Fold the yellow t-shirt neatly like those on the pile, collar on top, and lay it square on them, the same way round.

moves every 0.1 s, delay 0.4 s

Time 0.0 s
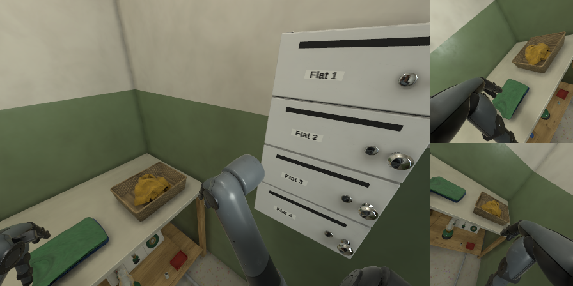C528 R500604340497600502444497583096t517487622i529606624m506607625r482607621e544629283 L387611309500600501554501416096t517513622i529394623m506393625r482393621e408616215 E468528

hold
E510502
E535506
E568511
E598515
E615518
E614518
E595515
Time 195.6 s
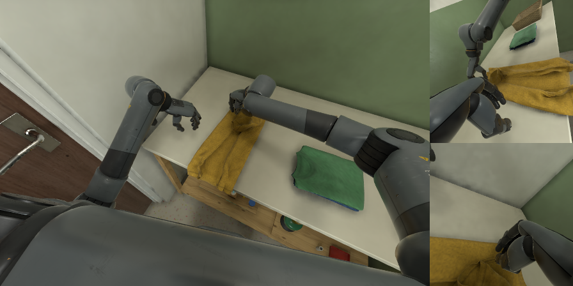C557 R524636380498600503456497590011t517535623i525563625m506563625r486566622e591573291 L476627351501600500406501467030t517477623i526430625m506430625r485430621e422614270 E511557

R503512489499505500500
R500515498
R499516501
R500516500
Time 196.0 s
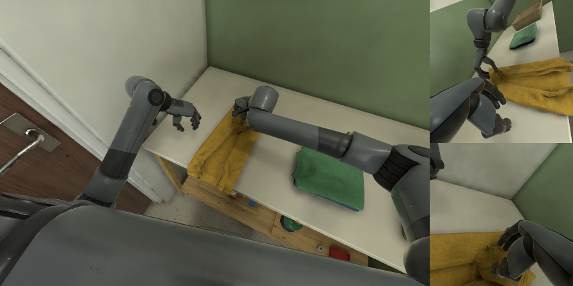C557 R527635369498600504474496597035t517521624i526572625m506573625r485573621e600577283 L476627351501600500406501467030t517477623i526430625m506430625r485430621e423614269 E511557

R500515499
R499511499
hold
R500501500
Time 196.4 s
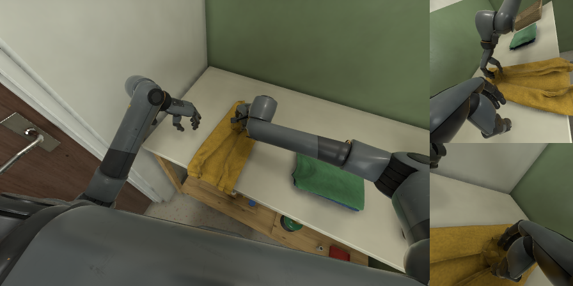C557 R529640364498600503482497598036t517521624i526573625m506573625r485573621e601580281 L476627351501600500406501467030t517477623i526430625m506430625r485430621e423614269 E511557

hold
hold
hold
hold
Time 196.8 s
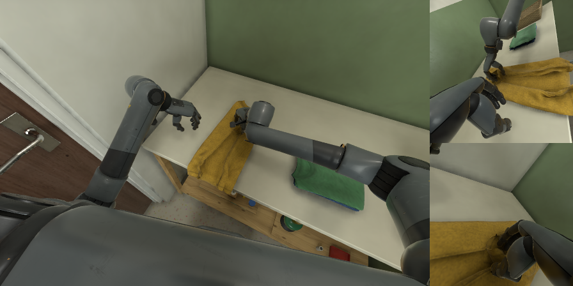C557 R528645364498600503482497598036t517521624i526573625m506573625r485573621e599582281 L476627351501600500406501467030t517477623i526430625m506430625r485430621e423614270 E511557

Rt500505500i500495500m500496500r500497500
Rt500506500i499494500m500494500r500495500
Rt500506500i499494500
Rt500505500i499493500m500494500r500495500
Rt500504500i499493500m500494500r500495500
Rt500504500i499493500m500494500
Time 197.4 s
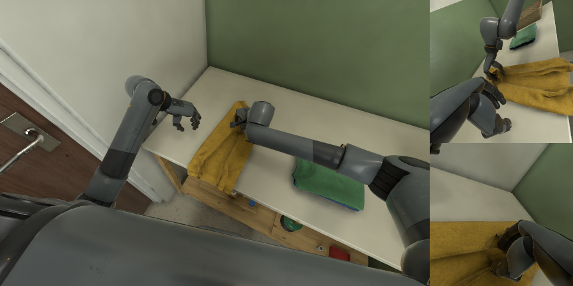C557 R528645364498600503482497598032t517522624i526571625m506572625r485572621e599582281 L476627351501600500406501467030t517477623i526430625m506430625r485430621e423614270 E511557

Rt500505500i499493500m500494500r500495500
Rt500505500i499493500m500494500r500495500
Rt500505500i499493500m500494500
Rt500505499i499492499m500494499r500495500
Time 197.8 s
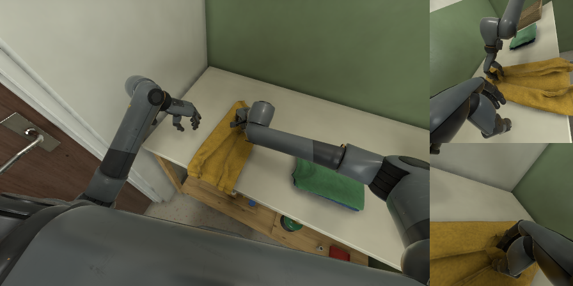C557 R528645364498600503482497598018t517528624i525562625m506564625r486566621e599582281 L476627351501600500406501467030t517477623i526430625m506430625r485430621e423614270 E511557

Rt500506499i499492498m500494499r500495500
Rt500505500m500494500
Rm500495500r500495500
Rt500505500m500495500r500495500
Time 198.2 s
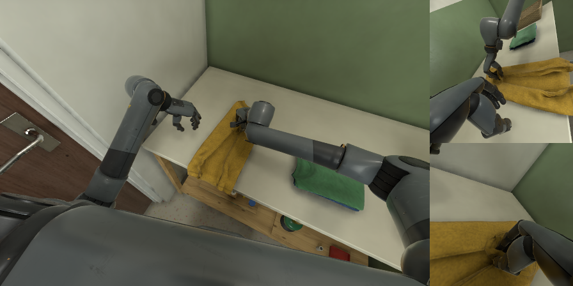C557 R528645364498600503482497598006t517534624i524554626m506557625r486561621e599582281 L476627351501600500406501467030t517477623i526430625m506430625r485430621e423614270 E511557

Rt501508499m500495499r500495500
Rt501509497i500496498m500497498r501493500
Rt503521492i499489496m500494496
Rt504530487i499483493m500490495
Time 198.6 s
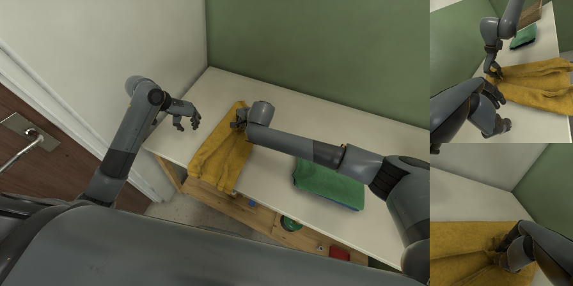C557 R528645364498600503482497598000t516536624i524550625m506551625r487555621e599582281 L476627351501600500406501467030t517477623i526430625m506430625r485430621e423614270 E511557

Rt505532486i498482492m500489495
hold
hold
hold
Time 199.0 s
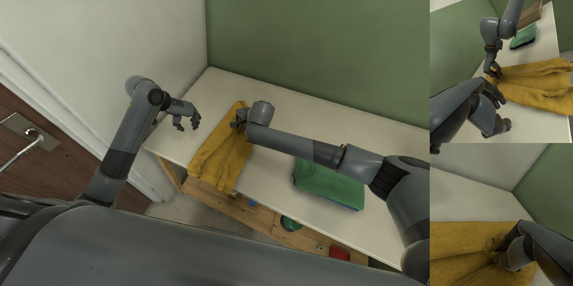C557 R528645364498600503482497598000t516537624i524550625m506551625r487548621e599582281 L476627351501600500406501467030t517477623i526430625m506430625r485430621e423614270 E511557

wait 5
R496496499
R493492497
R491490497
R491492497
R489497496
R487503495
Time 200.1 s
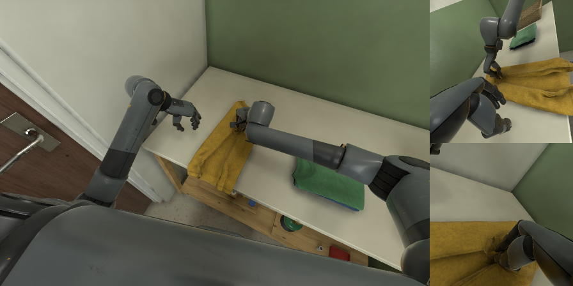C557 R528644364498600503482497598000t516539624i524550625m506551626r487547621e599582281 L476627351501600500406501467030t517477623i526430625m506430625r485430621e423614270 E511557

R487506495e493503503
R489506496
R493503497
hold
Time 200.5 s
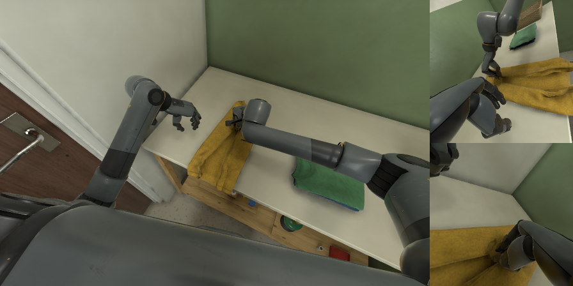C557 R524641363498600503482497598000t516539624i524550625m506551626r487547621e598582282 L476627351501600500406501467030t517477623i526430625m506430625r485430621e423614270 E511557

R500500500
hold
hold
hold
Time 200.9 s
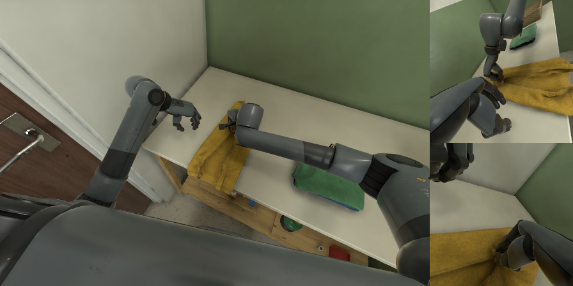C557 R519643361498600503482497598000t516539624i524550625m506551626r487547621e595583283 L476627351501600500406501467030t517477623i526430625m506430625r485430621e423614270 E511557

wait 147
Rt505528487i499483492m500490494r500501500
R499501499t503515493i500496498m500500497r499508501
R499502499t501495499i501511501m500509498r499515501
R499502499t501482500i502520500m500519499r498525502
Rt501479501i502519500m500518500r498517500
Rt500484501i501515499m500514500r499509499
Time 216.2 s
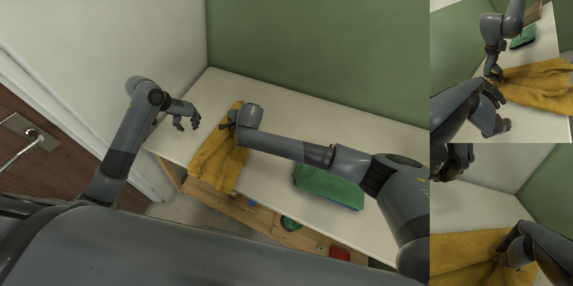C557 R519644361498600503482497598000t516539624i524550625m506551626r487547621e595583283 L476627351501600500406501467030t517477623i526430625m506430625r485430621e423614270 E511557

Rt500494500i501506499m500506500r500503498
Ri500502500m500502500
Rt500501500
hold
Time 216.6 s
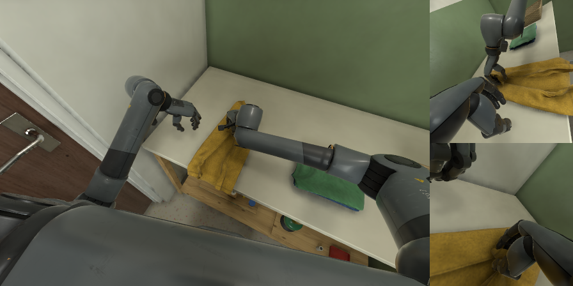C557 R519644360498600503482497598029t517524624i525569625m506569625r485570622e595584283 L476627351501600500406501467030t517477623i526430625m506430625r485430621e423614270 E511557

hold
R501489500t500499500r500501500 L502500504t500501500i500498500m500499500r500499500
R503479500t500494500i500505500m500505500r499506500 L504500508501499499500t500507500i501493500m500493500r499493500
R504475500 L505500510i501492500
R505478500t500496500 L506500511500499499500m500494500
